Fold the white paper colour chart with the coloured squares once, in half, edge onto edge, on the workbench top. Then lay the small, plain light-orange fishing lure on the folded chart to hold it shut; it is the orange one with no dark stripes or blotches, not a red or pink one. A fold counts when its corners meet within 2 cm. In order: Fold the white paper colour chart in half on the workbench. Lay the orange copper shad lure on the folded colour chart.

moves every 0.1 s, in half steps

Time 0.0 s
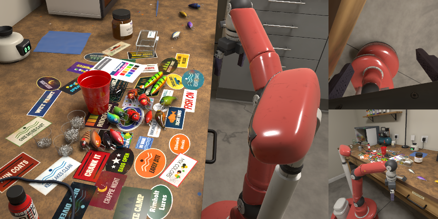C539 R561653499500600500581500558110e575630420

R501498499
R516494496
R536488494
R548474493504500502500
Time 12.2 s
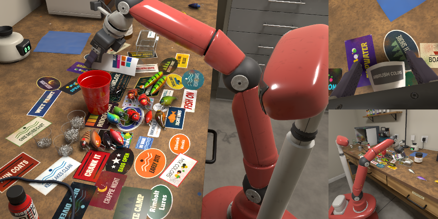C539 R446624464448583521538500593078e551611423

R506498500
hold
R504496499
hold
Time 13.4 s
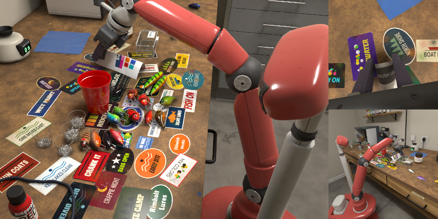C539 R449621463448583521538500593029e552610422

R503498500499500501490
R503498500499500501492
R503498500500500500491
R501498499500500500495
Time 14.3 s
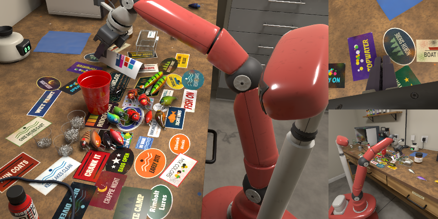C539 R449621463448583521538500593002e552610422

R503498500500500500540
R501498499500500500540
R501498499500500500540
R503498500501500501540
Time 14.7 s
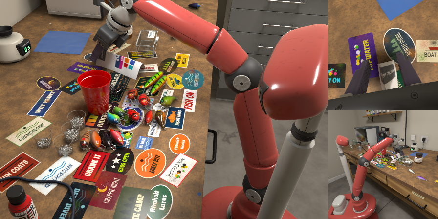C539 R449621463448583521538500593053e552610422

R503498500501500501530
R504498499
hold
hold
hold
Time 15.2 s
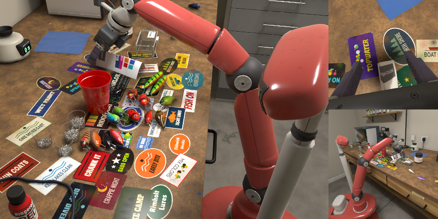C539 R449621463448583521538500593076e553610421

R511498498497500497500
R529500490496500493500
R546502482496500487500
R562502475495500483500
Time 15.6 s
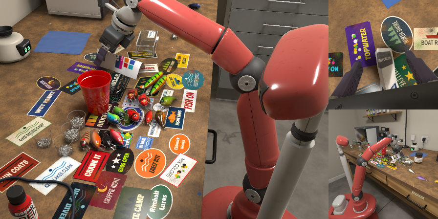C539 R456621460454587519538500593076e555609420

R570504472492500480500
R574506471491500476500
R569508474489500474500
R554510479491500476500
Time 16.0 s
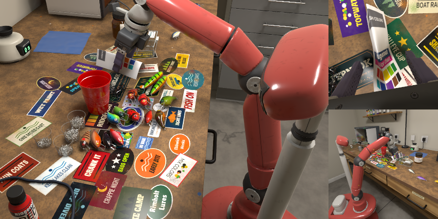C539 R470623454469594513538500593076e559608417

R540508484492500480500
R530506488493500484500
R523502492496500490500
hold
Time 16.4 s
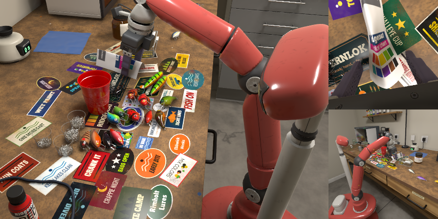C539 R475624452479597509538500593076e559608417

R504498499499500499500
hold
hold
R504492499500500500460
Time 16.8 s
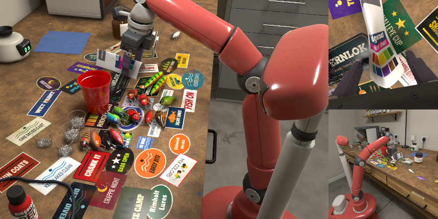C539 R475624452479597508538500593076e559608417

R506486497500500500460
R506482497500500500460
R506484500500500500460
R506490500500500500460
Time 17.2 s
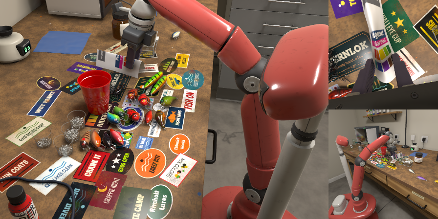C539 R476621452479597508538500593025e558608418

R503496500501500501490
R501498499501500501491
R503498500
R503498500500500500494
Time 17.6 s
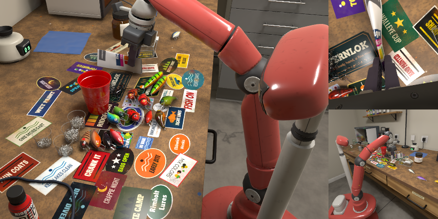C539 R476621452479597509538500593002e558608417

hold
hold
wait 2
R502496496487500507500
R499492493473500512500
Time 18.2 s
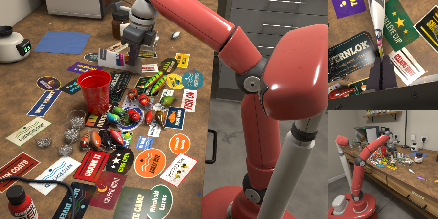C539 R476621451477597505537504593002e558608418

R499490493464500514500
R499490490460500519500
R499494487456500520500
R500500489454500518500
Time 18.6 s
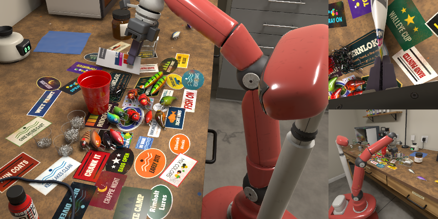C539 R475619449465591478535535587002e560608421

R499506490457500516500
R500504492461500514500
R500504492467498512500
R502502496473498509500
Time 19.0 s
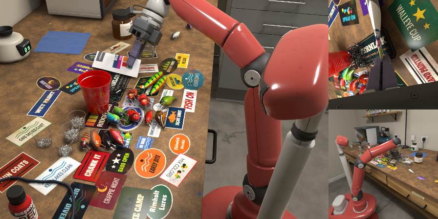C539 R474621448456577453530562573002e562608423

R501500499486500505500
hold
hold
R501500499500500500500
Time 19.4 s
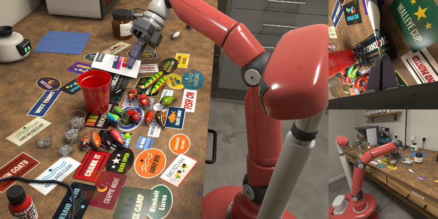C539 R474621448455573448528567569002e563608424

R501500499500500500540
hold
R503498500
hold
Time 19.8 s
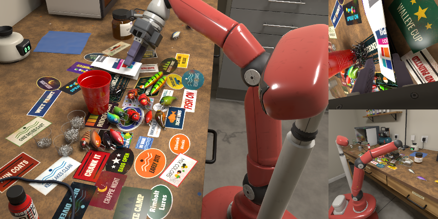C539 R474621447455573448528567569039e563608424

hold
hold
hold
hold
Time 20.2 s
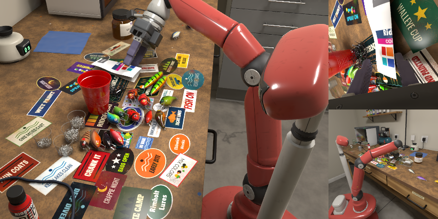C539 R474621448455573448528567569042e563608424

R504498502
R509498519
R517494536501500501500
R522480535516504502500
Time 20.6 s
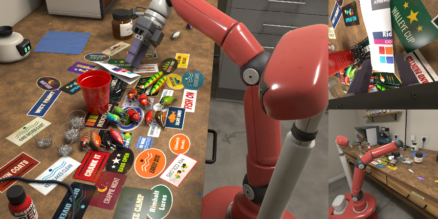C539 R476621451454573449528567569042e562609426

R523464522531508501500
R524460502544508494500
R523466495550504489500
R519470494546502487500
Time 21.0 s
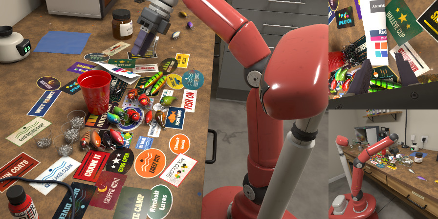C539 R480613453456586474533543584042e564607421

R517476495536502488500
R511486498520500492500
R506494497509500497500
hold
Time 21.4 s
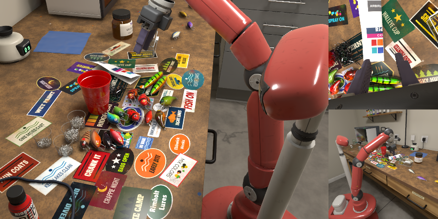C539 R482610453461592490536525590042e563607418

hold
R508502471504492499540
R513504438511484498540
R517504410519478496534
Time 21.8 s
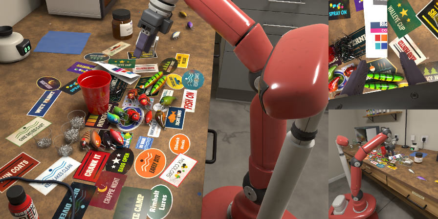C539 R483611447463592491531521593063e566606413

R519506400521474494500
R520506393524472494500
R519506389523472495500
R512504384516470496500
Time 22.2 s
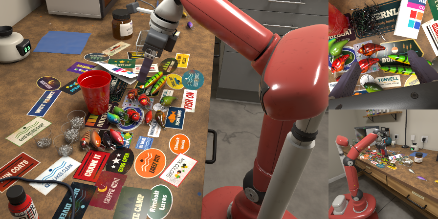C539 R487613424467594501512504599083e575605400

R504502384510468496500
R498502384506466497500
R491500385500466497500
R466502397497470500500
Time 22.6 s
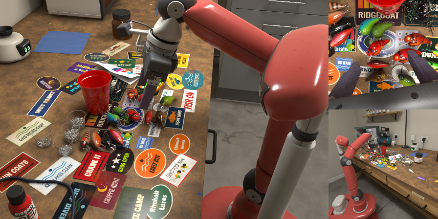C539 R486613398470595498488498599083e576605397

R440506413497474500500
R427508428496478498500
R427508445497482500500
R440508460497486500500
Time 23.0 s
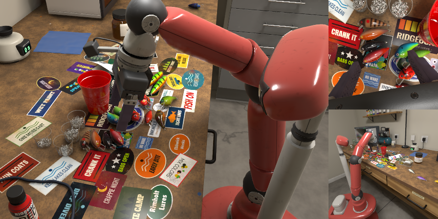C539 R471615382471595492471500596083e558607406

R458504470499490501500
R479500484
hold
R503498500500500500500
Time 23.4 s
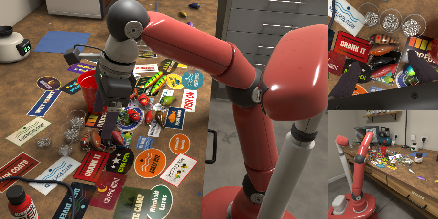C539 R465616378472595490467500594083e550609407

hold
R501500501
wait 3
R501500501
hold
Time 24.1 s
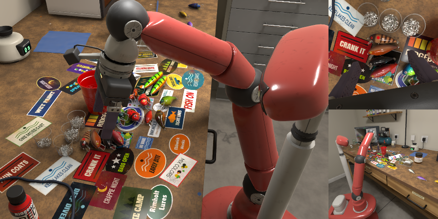C539 R465616378472595490467500594083e550609407

hold
hold
R496514498500500497500
R487532495502500496500
R486542494
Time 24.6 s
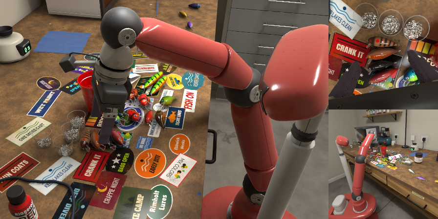C539 R463621378474596490467500594083e549609408

R490540495499500499500
R494532497497500497500
R496524498
hold
